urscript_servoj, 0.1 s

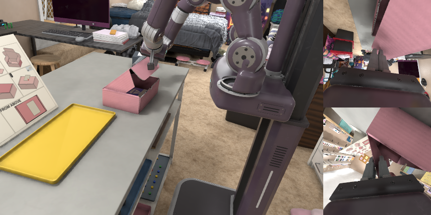R joints 13 25 62 70 -92 -67 -21, 495 -81 924, 34 86 -37, -74 0 -68, 15. L joints -11 20 19 119 -90 -42 21, 399 -30 976, 14 -71 -70, 99 7 12, 5. Torso joints 698. Base. Camera 127 912 1283, 20 -86 -47, -96 -28 10
servoj([0.2324, 0.4285, 1.0758, 1.2197, -1.6022, -1.1661, -0.3629]) # right
rq_move(213) # right
servoj([-0.1960, 0.3554, 0.3298, 2.0829, -1.5715, -0.7276, 0.3615]) # left
rq_move(241) # left
set_torso([0.698])
set_base([0.000, 0.000, 0.0000])

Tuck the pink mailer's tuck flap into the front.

servoj([0.2395, 0.4348, 1.0724, 1.2199, -1.6138, -1.1682, -0.3528]) # right
rq_move(147) # right
servoj([-0.1972, 0.3590, 0.3288, 2.0798, -1.5724, -0.7235, 0.3654]) # left
rq_move(234) # left
set_base([0.000, 0.000, -0.0001])
